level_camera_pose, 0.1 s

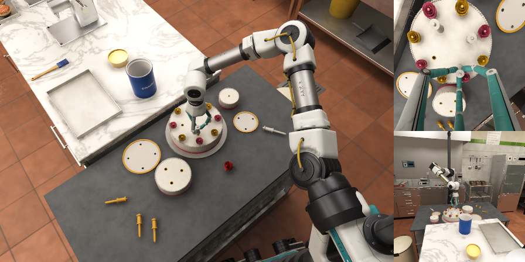R -34 1127 686, 0 100 1, 68 0 -73, 10, tips 0 -10 199, 11 6 199, -11 6 200. Base. Camera 1258, -3 86 51, 100 3 0
R492782422500600501568500427010t500500500i500500500m500500500 B500500500

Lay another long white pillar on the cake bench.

R492771421500600501568501427007t500514494i478488490m522488490
